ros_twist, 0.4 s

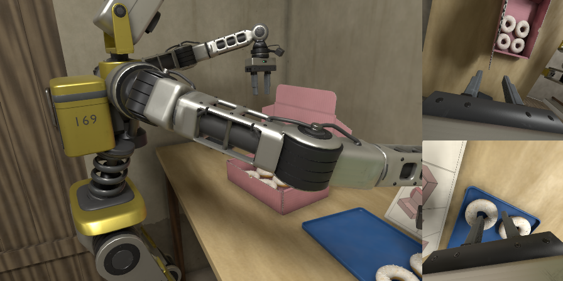R 463 -560 46, 0 0 -100, -86 -51 0, 39. L 564 120 286, -6 -14 -99, -100 -3 7, 44. Base. Camera -119 -773 477, 43 84 -32, 88 -47 -5

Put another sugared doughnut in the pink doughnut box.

right_twist: {linear: {x: -0.002, y: 0.001, z: -0.043}, angular: {x: 0.00, y: 0.00, z: 0.00}}
right_gripper: {position: 0.039}
left_twist: {linear: {x: 0.000, y: 0.000, z: 0.000}, angular: {x: 0.00, y: 0.00, z: 0.00}}
left_gripper: {position: 0.044}
cmd_vel: {linear: {x: 0.000, y: 0.000}, angular: {z: 0.000}}
